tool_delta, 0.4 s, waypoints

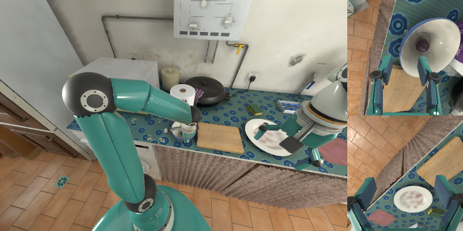R 294 312 157, 0 100 0, -56 0 83, 96. L 65 522 350, 1 96 29, -14 -28 95, 45. Camera 627, 0 72 69, 100 0 0

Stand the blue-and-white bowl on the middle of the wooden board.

R500500500 L501487495495504508500
